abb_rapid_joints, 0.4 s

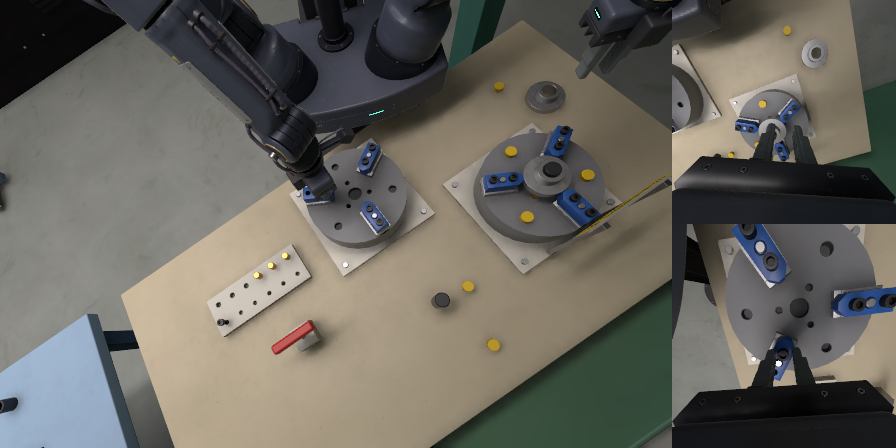R joints -27 37 -7 125 -30 29 116, 337 -90 130, -1 0 -100, 92 40 -1, 24. L joints 26 -4 -2 113 -20 62 -20, 303 398 292, 0 -1 -100, 0 100 -1, 24. Torso joints 590. Base. Camera 638 22 763, -31 -14 -94, 13 97 -19
T_ROB_R: MoveAbsJ [-26.8,36.7,-6.6,125.4,-30.3,29.3,115.8], vmax, fine, tool0;
T_ROB_R: g_MoveTo 23.8;
T_ROB_L: MoveAbsJ [25.9,-3.7,-1.5,113.4,-19.9,62.4,-19.6], vmax, fine, tool0;
T_ROB_L: g_MoveTo 24.4;
Set_torso [589.5];
Set_base [0.0,0.0,0.0];

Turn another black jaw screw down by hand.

T_ROB_R: MoveAbsJ [-15.1,36.6,7.5,125.3,-43.5,34.4,70.9], vmax, fine, tool0;
T_ROB_L: MoveAbsJ [25.8,-3.8,-1.5,113.3,-19.9,62.6,-19.6], vmax, fine, tool0;
Set_torso [588.5];
Set_base [0.0,0.1,0.0];
